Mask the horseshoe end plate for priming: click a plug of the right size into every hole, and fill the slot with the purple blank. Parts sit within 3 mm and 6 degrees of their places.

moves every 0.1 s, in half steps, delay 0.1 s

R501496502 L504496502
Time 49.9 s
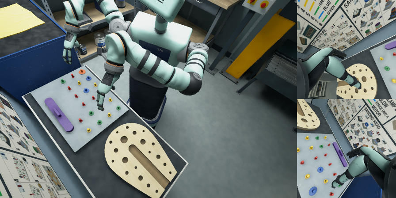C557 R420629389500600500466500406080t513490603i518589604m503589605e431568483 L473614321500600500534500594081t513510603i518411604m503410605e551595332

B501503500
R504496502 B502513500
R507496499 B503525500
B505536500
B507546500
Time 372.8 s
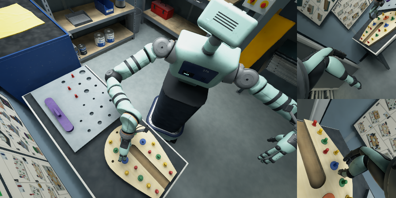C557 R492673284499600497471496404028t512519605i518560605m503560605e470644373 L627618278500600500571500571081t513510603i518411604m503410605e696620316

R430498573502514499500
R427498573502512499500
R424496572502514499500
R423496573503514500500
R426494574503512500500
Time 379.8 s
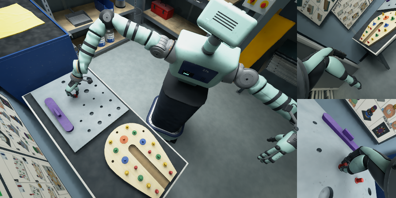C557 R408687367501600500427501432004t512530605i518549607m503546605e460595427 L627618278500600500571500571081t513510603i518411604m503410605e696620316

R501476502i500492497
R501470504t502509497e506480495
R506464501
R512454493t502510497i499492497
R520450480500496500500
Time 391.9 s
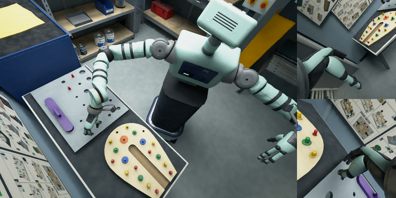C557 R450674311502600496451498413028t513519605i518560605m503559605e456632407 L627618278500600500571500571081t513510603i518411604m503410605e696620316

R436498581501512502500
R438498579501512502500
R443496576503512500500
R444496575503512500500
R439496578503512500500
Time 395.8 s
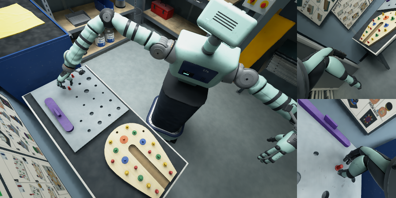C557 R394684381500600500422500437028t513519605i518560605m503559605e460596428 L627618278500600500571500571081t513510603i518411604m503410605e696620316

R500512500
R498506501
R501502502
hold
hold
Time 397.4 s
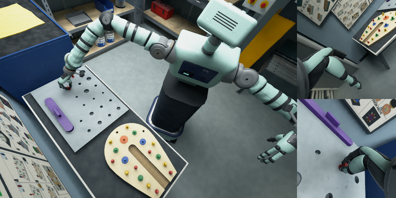C557 R394688380500600500422500437007t513529605i518549606m503549605e459599428 L627618279500600500571500571081t513510603i518411604m503410605e696620316

Rt500506499i500497499m500500499
Rt501512497i500495498m500500499
Rt500510497i500495499
hold
Rt500507498m500497499
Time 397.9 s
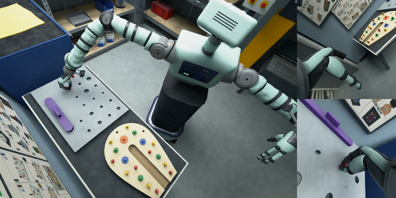C557 R394688380500600500422500437005t513531604i518548606m503549605e459599428 L627618279500600500571500571081t513510603i518411604m503410605e696620316

hold
Rt501507498
Re499510506
hold
Rt501508498e500512510
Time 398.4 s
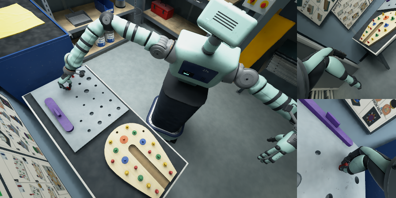C557 R394688380500600501422500437004t512531605i518547606m503549605e459600428 L627618278500600500571500571081t513510603i518411604m503410605e696620316

R501498502i499495498e501516514
Re501518517
Rt501509497m501497498e502524522
Rt502510497e502530529
R501496502e503538533
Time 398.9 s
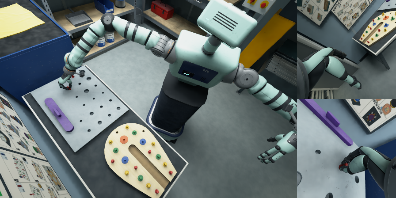C557 R394688380500600501422500438004t513531605i518547605m504548605e460605434 L627618278500600500571500571081t513510603i518411604m503410605e696620316

Rt501510497m500497499e504550538
Re507562538
Re507572535
Re511578527
Re514584517
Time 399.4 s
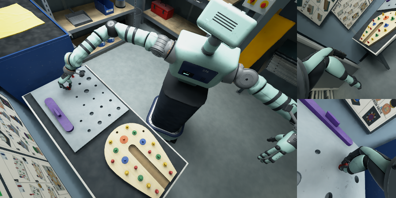C557 R394688380500600500422500438004t513531605i518547605m503549605e461618443 L627618279500600500571500571081t513510603i518411604m503410605e696620316

Re516588508
R501494502500500500500e513570497
R501488502e506536495
R500482500e500510497
R501478502
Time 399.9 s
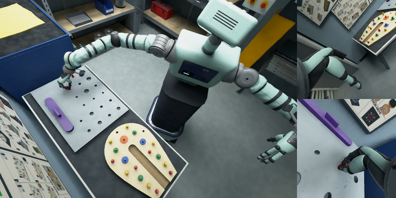C557 R394686380500600500422500438004t513531605i518547605m503549605e465636445 L627618279500600500571500571081t513510603i518411604m503410605e696620316

R503472500
R504466499
R510460500
R516452495500498500500
R534450486500494500500
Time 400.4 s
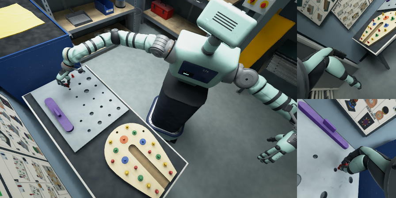C557 R395677380500600500422500437004t513531605i518547605m503549605e465631447 L627618279500600500571500571081t513510603i518411604m503410605e696620316

R556458474500492500500
R572472466500488500500
R585486459499486498500
R588494454499486498500
R590496452500484497500
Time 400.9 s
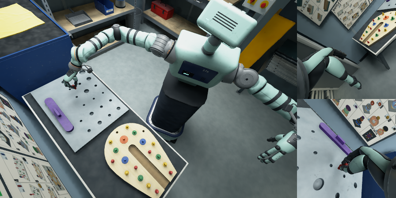C557 R415671369499600500429500429004t513532605i518547605m503549605e466627451 L627618279500600500571500571081t513510603i518411604m503410605e696620316

R591498454500484497500
R591498457499486498500
R589498458499486498500
R589496455499484498500
R590496452499484498500t500508497m500495498
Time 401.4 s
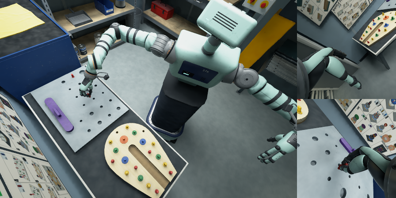C557 R439671357500600500440500420004t513532605i518547605m503549605e464624449 L627618279500600500571500571081t513510603i518411604m503410605e696620316

R588496454499484498500e483484465
R588498456499484498500e483480460
R588498456499484498500e479470450
R589498455499484498500e477462439
R589502455500486497500e478472430 Le496502498
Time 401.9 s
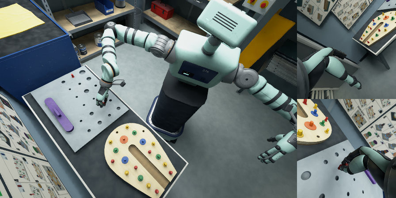C557 R463671344500600500452500412003t513532605i518547605m503548605e459617437 L627618279500600500571500571081t513510603i518411604m503410605e696620316

R588500456500486497500e481500431 Le497502500
R586500458499486498500e484546431
R589500455499484498500e489576425
R591494454499484498500e497578416
R595492456499484498500
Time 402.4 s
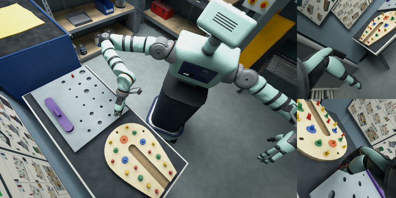C557 R484672332500600501463501407003t513532604i518547605m503548605e456624421 L627618278500600500571500571081t513510603i518411604m503410605e696621316

R595496459499484498500
R592498455500484500500
R587504455500486500500
R575512459499488498500
R561520467499490498500
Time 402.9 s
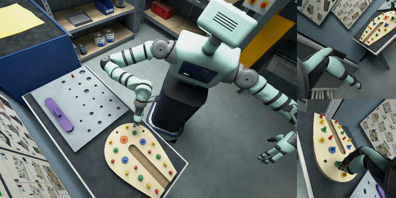C557 R511673318500600501477501403003t513532604i518546605m503548605e462643391 L627618278500600500571500571081t513510603i518411604m503410605e696620316

R542526479499492498500
R523530490
R509528498
R501520502498498501500
R500512503
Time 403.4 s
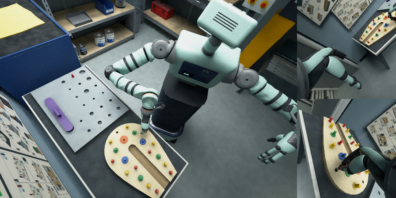C557 R517681315500600501481501402003t513532604i518546605m503548605e466650386 L627618278500600500571500571081t513510603i518411604m503410605e696620316

hold
R500498503
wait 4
R498498501
Rt499508498i500497499
hold
hold
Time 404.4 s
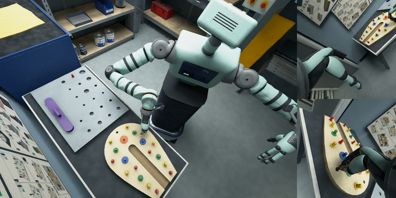C557 R517682315500600500482500402003t513532605i518546605m503549605e466651387 L627618278500600500571500571081t513510603i518411604m503410605e696620316

hold
hold
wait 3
R501498504
hold
R501498504
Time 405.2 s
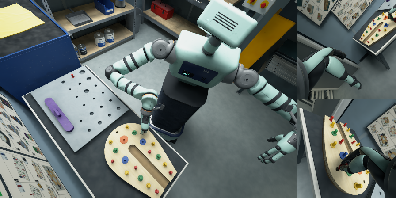C557 R517682315500600500482500402003t513532605i518546605m503549605e466651387 L627618278500600500571500571081t513510603i518411604m503410605e696620316

R501500504
R501502504
R501504502
R501508502
R501510502
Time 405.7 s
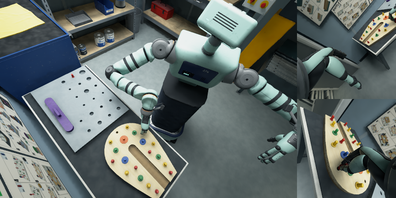C557 R517684316500600500482500402003t513532605i518546605m503549605e467652388 L627618278500600500571500571081t513510603i518411604m503410605e696620316

R501510502
R500510500
R498508501
R498506501
hold
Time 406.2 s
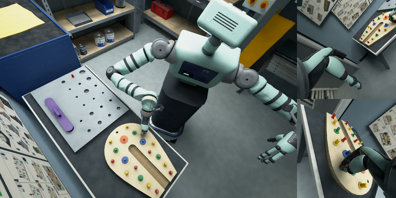C557 R517687315500600500482500402003t513532605i518546605m503549605e467653389 L627618278500600500571500571081t513510603i518411604m503410605e696620316

R498502501
hold
R498500501
hold
hold
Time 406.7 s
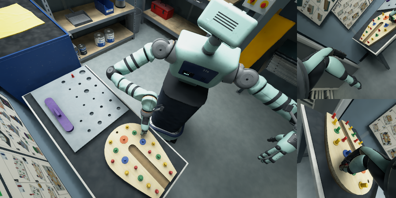C557 R517687316500600500482500402003t513531605i518545605m503548605e467654389 L627618278500600500571500571081t513510603i518411604m503410605e696620316

hold
hold
hold
R497502500
R496504501
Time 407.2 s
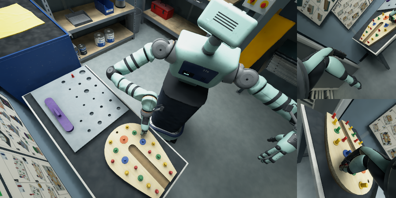C557 R517687316500600500482500402003t513531605i518545605m503547605e467654389 L627618278500600500571500571081t513510603i518411604m503410605e696620316

R497506502
R498508501
hold
hold
Rt498509497
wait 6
R497500502
R497496502
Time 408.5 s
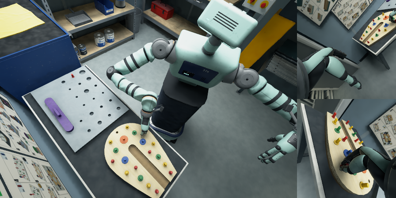C557 R517688316500600500482500402003t513531605i518545605m503548605e467654389 L627618278500600500571500571081t513510603i518411604m503410605e696621316

R497494502
R497494502
R497494502
R497492502
Rt497510496
hold
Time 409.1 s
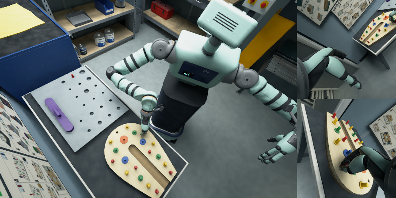C557 R517687316500600500482500402003t513531605i518546605m503548605e467654389 L627618278500600500571500571081t513510603i518411604m503410605e696620316

hold
hold
Rt499508497
hold
hold
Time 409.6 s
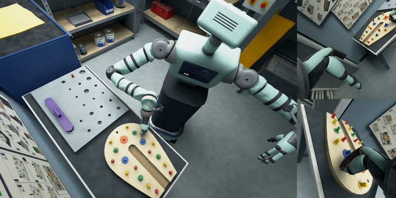C557 R517687316500600500482500402003t512532604i518546605m503549605e467653389 L627618278500600500571500571081t513510603i518411604m503410605e696620316

hold
hold
R500494503
R501492502
R501490502
R500488503
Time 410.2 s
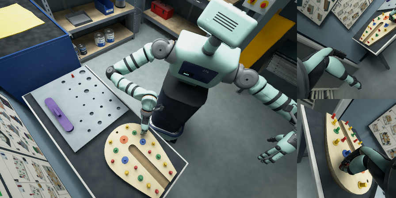C557 R517686316500600500482500402003t512532604i518546605m503549605e467653389 L627618278500600500571500571081t513510603i518411604m503410605e696620316

R500486503t499505499i499499500m501496498
R500488503
R498492501
R501494502t500506498
R501494502
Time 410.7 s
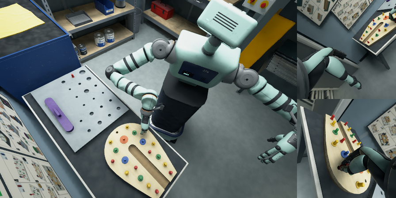C557 R517684316500600500482500402004t512531605i517546605m503550605e466652388 L627618278500600500571500571081t513510603i518411604m503410605e696620316

hold
hold
R500498503
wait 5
R501498502496500501500
R503500500492500503500
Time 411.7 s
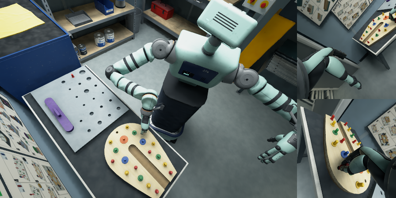C557 R517684316500600500482500402004t512531605i517546605m503550605e466652389 L627618278500600500571500571081t513510603i518411604m503410605e696620316

R501504502
R501506502
R501506502
R501506502
R501506502
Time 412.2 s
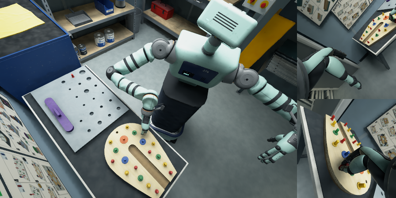C557 R518685316498600497482497402004t512531605i517546605m503550605e467654389 L627618278500600500571500571081t513510603i518411604m503410605e696620316

R500508503t501506499m500495498
R500506503
R500502503
R500502503
Rt501507497
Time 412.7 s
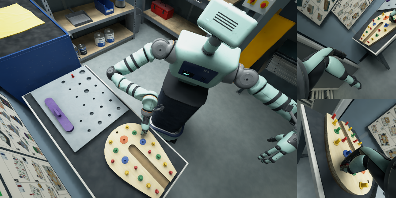C557 R518687316498600497482497402004t512531605i517546605m503549605e468655390 L627618278500600500571500571081t513510603i518411604m503410605e696620316

Rt501508497i500498499m501495498
Rt501509497
Ri500498499
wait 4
R498500501
R498504501
R500506503
R500508503
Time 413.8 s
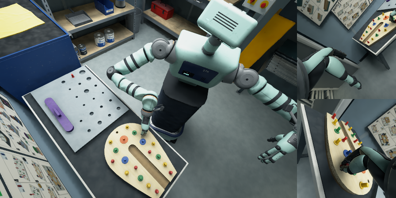C557 R518688316498600497482497402003t513531605i517545605m503549605e468655390 L627618279500600500571500571081t513510603i518411604m503410605e696620316

hold
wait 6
R498502501
R498500501
R498496501
R500494503
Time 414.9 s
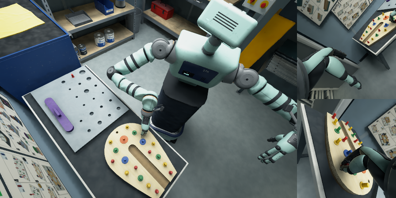C557 R518688316498600497482497402003t513531605i517545605m503549605e468655390 L627618278500600500571500571081t513510603i518411604m503410605e696621316

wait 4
Rt499508497m500494497
hold
hold
hold
Rt499505499i500499500m501497499
Rt500501500i500499500m500499500
Rt500499500i500501500m500501500
Rt500499500i500502500m500502500
Rt500498500i500503500m500502500
Rt500497500i500503500m500503500
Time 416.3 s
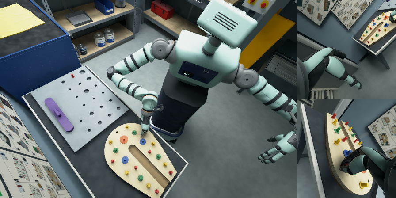C557 R518688316498600497482497402006t513530605i518547605m503550605e468655390 L627618278500600500571500571081t513510603i518411604m503410605e696620316

Rt500492500i500509500m500507500
R501496502t500490499i500511500m500509500
Rm500506500
hold
hold
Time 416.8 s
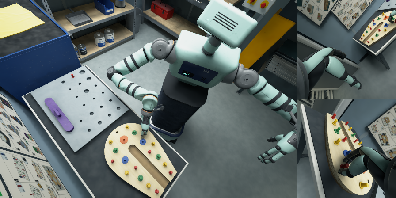C557 R518687316498600497482497402026t513520604i518559605m503559605e468655390 L627618278500600500571500571081t513510603i518411604m503410605e696620316

Rm501500500
hold
hold
R500488503
R498476504
R498466504
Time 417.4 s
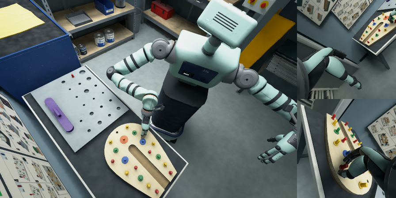C557 R518686316498600497482497402028t513519604i518559605m504559605e467655390 L627618278500600500571500571081t513510603i518411604m503410605e696620316

R495458504
R483452511500504500500
R467452523500508500500
R445466540500510500500
R428482557502512499500
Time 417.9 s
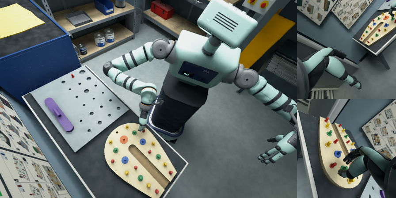C557 R510674321498600497477497403028t513519604i518559605m504559605e461644394 L627618278500600500571500571081t513510603i518411604m503410605e696620316

R421492565502516499500
R420496566500516500500e479438606
R417498563501516502500
R417496560503516500500
R428496554502514499500
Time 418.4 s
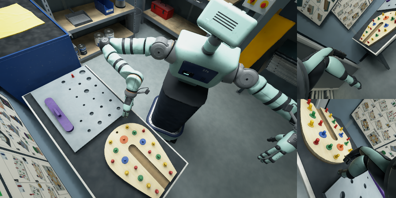C557 R488673338499600498463498407028t513519604i518559605m504559605e456623423 L627618279500600500571500571081t513510603i518411604m503410605e696621316

R439496545500512500500
R445498543501510502500e517446550
R436498548500512500500e521528578 Le499500498
R416496558500516500500
R410496563501518502500
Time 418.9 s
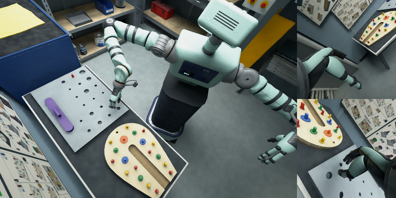C557 R472673349499600498454498411028t513519604i518559605m504559605e460612438 L627618278500600501571500571081t513510603i518411604m503410605e696620316

R417496563503518500500
R421498562503516500500e535540561
R420498563501516502500
R417500563501516502500
R416502561502516499500
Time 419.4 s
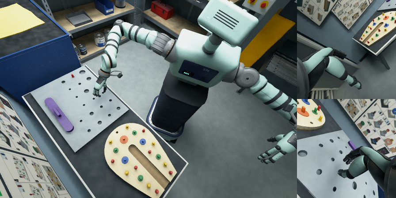C557 R449673366499600499441498420028t513519604i518559605m504559605e470624458 L627618279500600500571500571081t513510603i518411604m503410605e696620316

R415500560502516499500
R416500561501518502500
R419500562501518502500
R420500563503516500500
R421502562500516500500
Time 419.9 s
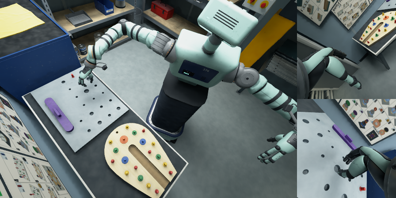C557 R425673383500600499429499430028t513519604i518559605m504559605e475626465 L627618278500600500571500571081t513510603i518411604m503410605e696620316

R421504562500516500500
R420502560501516502500
R420498560501516502500
R425502559502514499500
R434510555502514499500
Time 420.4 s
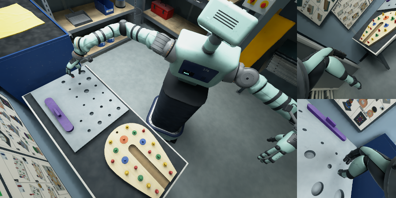C557 R403674400500600500420500441028t513519604i518559605m504559605e475627464 L627618278500600500571500571081t513510603i518411604m503410605e696620316

R447522542501512502500
R460530527501508502500
R477530513
R492522503
R500510500
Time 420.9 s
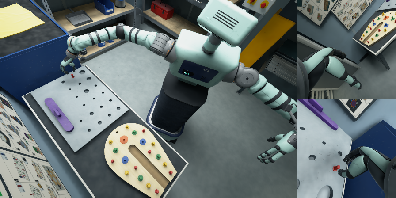C557 R391681408501600500415501447028t513519604i518559605m504559605e472631459 L627618278500600500571500571081t513510603i518411604m503410605e696620316

R503502500
hold
hold
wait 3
R503494500
hold
